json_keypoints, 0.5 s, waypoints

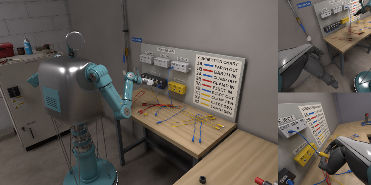R 489 -388 218, 86 -8 -51, -12 -99 -5, 3, tips 18 33 106, 18 58 108, 6 45 62. L 307 350 230, -17 -38 -91, -91 42 0, 96, tips 15 12 123, 21 -106 124, 4 -106 125. Base. Camera -716 -1128 790, 73 55 -41, 58 -81 -6
{"right": {"points": [385.7, -378.6, 279.1, 490.1, -376.5, 218.8, 487.2, -399.5, 217.5], "thumb": [18.0, 33.4, 106.2], "index": [18.5, 58.5, 107.7], "middle": [6.3, 44.7, 62.2]}, "left": {"points": [327.7, 395.7, 339.3, 254.0, 374.1, 230.4, 359.4, 325.5, 230.5], "thumb": [15.2, 12.0, 123.1], "index": [21.2, -105.7, 124.2], "middle": [4.1, -106.2, 125.3]}, "base": [0.0, 0.0, 0.000]}

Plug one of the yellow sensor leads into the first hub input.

{"right": {"points": [475.1, -399.4, 248.9, 579.4, -400.6, 188.7, 576.7, -420.4, 187.6], "thumb": [19.6, 38.4, 104.2], "index": [19.5, 52.0, 103.7], "middle": [6.3, 44.7, 62.1]}, "left": {"points": [327.4, 395.7, 338.8, 253.8, 373.9, 229.9, 359.1, 325.4, 230.1]}, "base": [-0.5, -0.2, 0.000]}
